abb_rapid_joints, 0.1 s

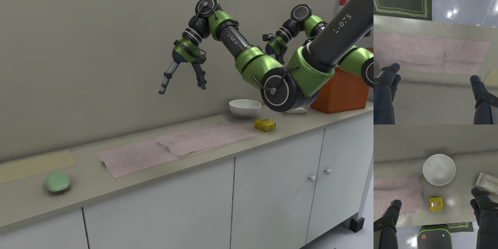R joints -4 31 93 38 -95 99, 704 -111 238, 41 0 -91, 0 -100 0, 126, tips 0 -75 146, 12 74 147, -12 74 147. L joints 2 31 94 -42 -107 -107, 657 310 237, 21 0 -98, 0 100 0, 126, tips 0 75 145, 12 -74 147, -12 -74 147. Torso joints 693. Camera -109 766 436, 80 -49 -35, -53 -85 -1
T_ROB_R: MoveAbsJ [-4.2,30.6,92.8,38.4,-94.6,98.8], vmax, fine, tool0;
T_ROB_R: g_MoveTo 126.1;
T_ROB_R: Set_thumb [0.0,-74.9,145.6];
T_ROB_R: Set_index [11.5,73.6,146.7];
T_ROB_R: Set_middle [-11.5,73.6,146.7];
T_ROB_L: MoveAbsJ [1.9,31.2,94.4,-41.8,-106.7,-106.9], vmax, fine, tool0;
T_ROB_L: g_MoveTo 126.1;
T_ROB_L: Set_thumb [0.0,75.2,145.4];
T_ROB_L: Set_index [11.5,-74.1,146.5];
T_ROB_L: Set_middle [-11.5,-74.1,146.5];
Set_torso [692.8];

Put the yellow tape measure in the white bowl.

T_ROB_R: MoveAbsJ [-4.2,30.5,92.6,38.4,-94.4,98.6], vmax, fine, tool0;
T_ROB_L: MoveAbsJ [1.9,31.0,94.3,-41.7,-106.5,-106.7], vmax, fine, tool0;
Set_torso [668.1];
